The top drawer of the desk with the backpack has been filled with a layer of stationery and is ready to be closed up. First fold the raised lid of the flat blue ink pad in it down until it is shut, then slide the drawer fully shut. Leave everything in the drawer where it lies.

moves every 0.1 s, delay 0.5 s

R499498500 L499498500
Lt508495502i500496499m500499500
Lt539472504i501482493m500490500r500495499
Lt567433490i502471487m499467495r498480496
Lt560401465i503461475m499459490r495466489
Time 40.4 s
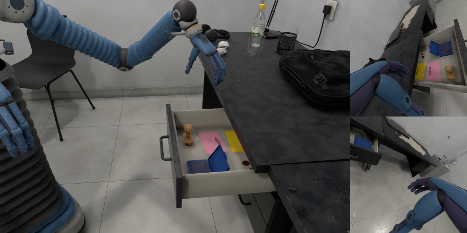C533 R408588365500600500576500436116t515473639i523611642m506611642r489611637e326580285 L524602473499600500423500564116t515527639i523389642m506389642r489389637e434618559

Lt513392447i502476483m498460481r493462480
Lt479423457i501488490m499474482r495477484
Li501492492m499485487r498489490
Lt485489495r499494494
Lt492495498
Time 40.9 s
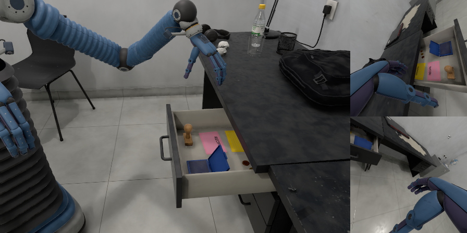C533 R409588365499600500577500436116t515473639i523611642m506611642r489611637e326580285 L524602473499600500423499564109t560496641i524370635m506373642r489380636e434618559

Rt508505502i500504499m500501500 Lm500499499r500497497
Rt539529504i501518493m500510500r500505499
Rt567567490i502529487m499533495r498520496
Rt560599465i503539475m499541490r495534489
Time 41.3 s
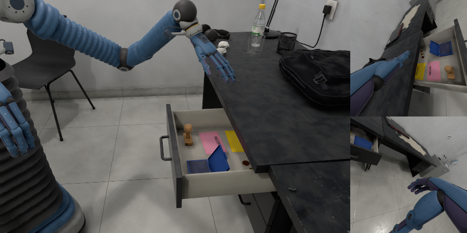C533 R409588365499600500577500436116t515473639i523611642m506611642r489611637e326580285 L524602473499600500423499564033t570384585i527343615m504330620r482342617e434618559

Rt513607447i502524483m498540482r493538480
Rt479576457i501512490m499525483r495524484
R498499500t474537479i501508492m499515486r498511490
Rt486512495r499506494
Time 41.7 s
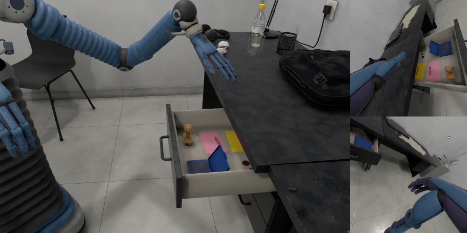C533 R409588365499600500577500436116t531482642i523618640m506614642r489613637e326580285 L524602473499600500423499564031t562380583i527339611m504327617r482338612e434618559

Rt495504498
L495496487502497502500
Rt496502499r500501499 L489494468504491505500
L485493454505487507500
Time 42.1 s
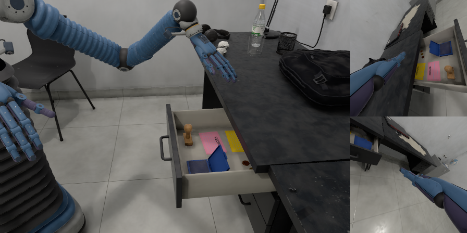C533 R409588365499600500576500436039t580606590i526654618m504666625r483656619e326580285 L524602473499600500423499564031t562379583i527339611m504327617r482338612e434618559

L484493450505487507500
L484494450505487508500e534478473
L485494450505487508500e536464481
L488494451504487508500e536461480
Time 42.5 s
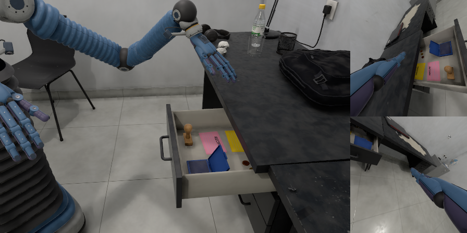C533 R408588365499600500576500436033t565619584i527661611m504672617r482662613e326580285 L523602471498600501422498563031t562379583i527339611m504327617r482338612e436618558

L489494450503487509500e534466472
L490496450502486509500e531471467
L492496451502486509500e528473464
L494498453501486510500e524475463
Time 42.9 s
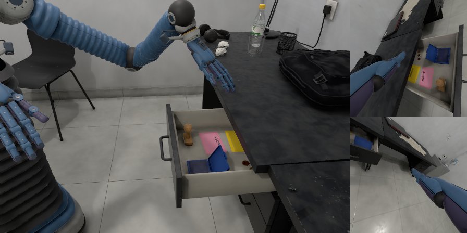C533 R409588365499600500577500436031t562620584i527661611m504672617r482663612e326580285 L517600451486599507413484547031t562379583i527339611m504327617r482338612e449611547

L496501454501486510500e521475464
L497503457501486510500e518477466
L499505461500486510500e515481468
L501507463499485510500e512485471
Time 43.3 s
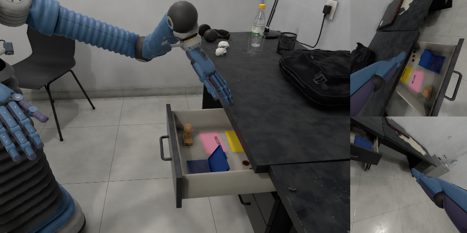C533 R408588365499600500577500436031t562620584i527661611m504672617r482663612e326580285 L512599431472595509409470527031t562379583i527339611m504327617r482338612e464596536

L502509466499485509500e510486473
L501506476499489506500e506490480
L500502489499495503500
hold
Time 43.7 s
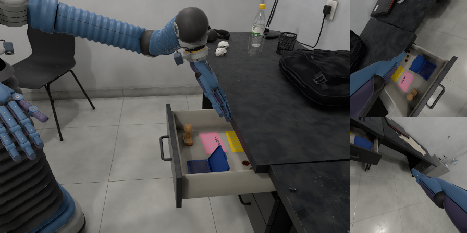C533 R408588365499600500577500436031t562620584i527661611m504672617r482663612e326580285 L510600411456590505411456507031t562379583i527339611m504327617r482338612e473585521

hold
hold
hold
hold
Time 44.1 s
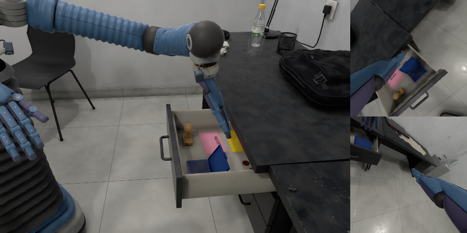C533 R409588365499600500577500436031t562620584i527661611m504672617r482663612e327580285 L510604397445583495417444491031t562379583i527339611m504327617r482338612e477579511

L498496500
L498495500
hold
hold
hold
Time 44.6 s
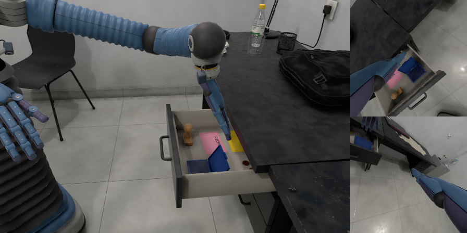C533 R408588365499600500576500436031t562620584i527661611m504672617r482663612e326580285 L510604396444583493418444490031t562379583i527339611m504327617r482338612e477578510

L503516500e502493503
L508535500
L511545500e497508501
L510544499
L507536500
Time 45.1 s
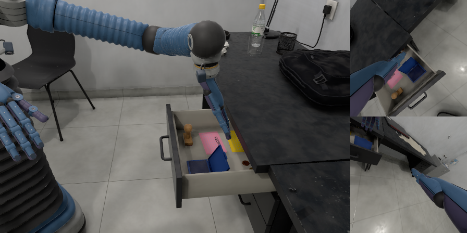C533 R408588365499600500577500436031t562620584i527661611m504672617r482663612e326580285 L510603397444583493418444490031t562379583i527339611m504327617r482338612e477578510

L503526500
L494507499
L484491498
L478484498
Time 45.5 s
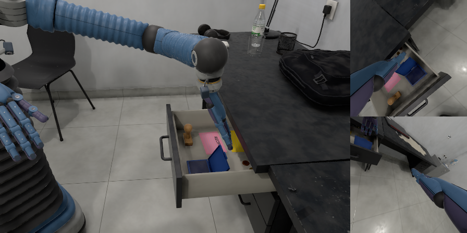C533 R408588365499600500577500436031t562620584i527661611m504672617r482663612e326580285 L513616396444582494418443490031t562379583i527339611m504327617r482338612e477578512

L476487498
L476491498
R501501501500499499500 L475494497
R507515505498494498500e494486492 L475495497500500502500
